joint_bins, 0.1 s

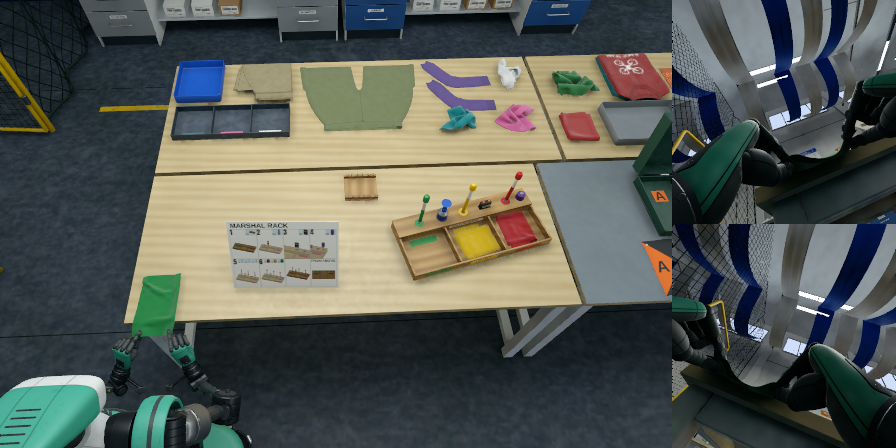R joints 29 25 -81 61 -123 -89 159, 458 -58 -2, 90 42 8, -9 0 100, 0, tips 15 38 125, 16 53 126, 6 45 63, -10 43 56, -22 42 51. L joints 39 25 -99 61 -109 -96 156, 459 58 -2, 90 -42 8, 8 0 -100, 0, tips 15 -39 125, 16 -54 126, 6 -45 63, -10 -43 56, -22 -42 51. Torso joints 260. Base. Camera -172 -658 1725, 53 -3 -84, -5 -100 0

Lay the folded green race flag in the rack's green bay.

127 140 130 152 135 143 122 1 128 128 128 128 128 128 128 128 128 128 128 128 128 128 128 133 139 124 150 136 137 121 0 128 128 128 128 128 128 128 128 128 128 128 128 128 128 128 128 128 128 128
